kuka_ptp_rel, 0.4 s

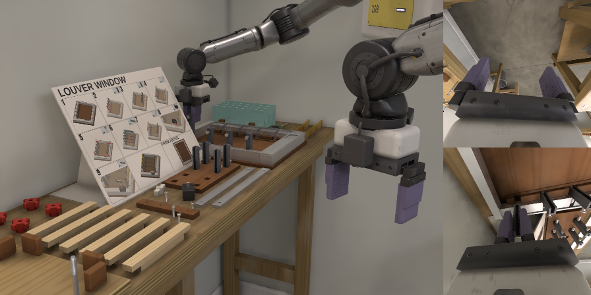R joints 32 64 -50 86 68 -75 -39, 462 -499 107, 0 0 -100, -83 56 0, 14. L joints 36 92 -70 136 65 -66 85, 268 403 198, 0 0 -100, -58 82 0, 94. Torso joints 585. Base. Camera 527 1003 453, -10 -95 -28, -99 10 0

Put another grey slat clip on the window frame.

R: PTP_REL {A1 -0.25, A2 -0.51, A3 -0.15, A4 -0.81, A5 -0.30, A6 0.57, A7 -0.31}
R: GRIP(8.7)
